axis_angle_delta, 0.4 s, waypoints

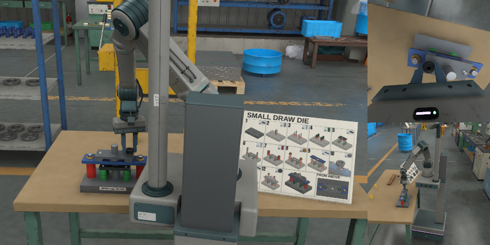R 268 328 150, 0 0 -100, -43 90 0, 28. Base. Camera -1068 -55 809, 92 13 -37, 15 -99 3

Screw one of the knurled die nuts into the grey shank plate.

position: 0.0 -0.1 -0.2; rotation: -0.17 -0.19 0.97 0.4; gripper: 3.9
base: 0.0 0.0 0.0
